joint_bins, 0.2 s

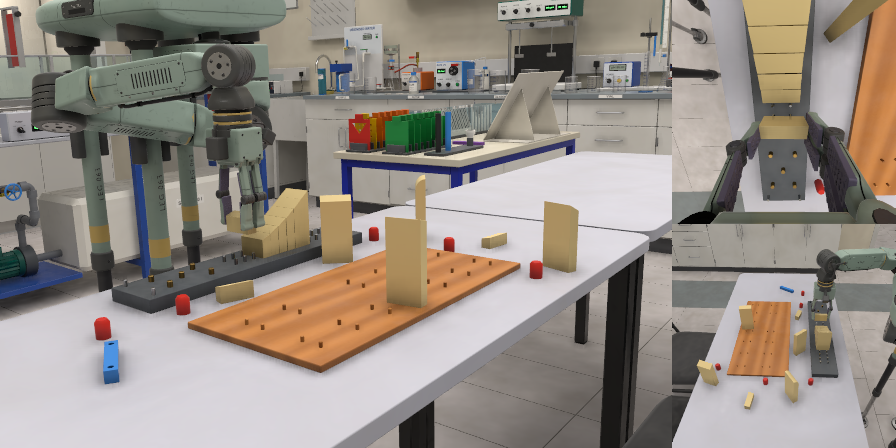R joints 112 100 -71 132 -70 97 -65, 465 -232 849, 0 0 -100, 100 -4 0, 53. Torso joints 549. Base. Camera 1316 -994 1081, -63 75 -22, 77 64 -4

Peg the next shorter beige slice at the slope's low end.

127 126 122 134 122 124 131 84 128 128 128 128
